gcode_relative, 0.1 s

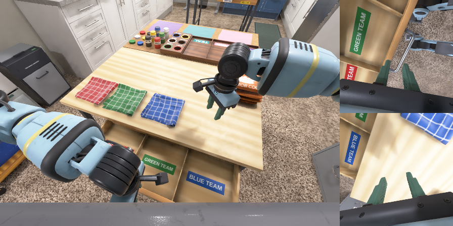R 518 -165 863, -1 0 -100, 94 34 -1, 46. L 260 104 789, -6 2 -100, -98 18 6, 28. Base. Head 0 53. Camera 200 0 1270, 61 0 -80, 0 -100 0

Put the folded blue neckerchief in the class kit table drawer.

T1 G91 G1 X8.6 Y4.9 Z0.2 A0.0 B0.1 C2.2 S45.9
T2 G91 G1 X14.7 Y0.8 Z6.6 A0.0 B0.1 C3.2 S31.8
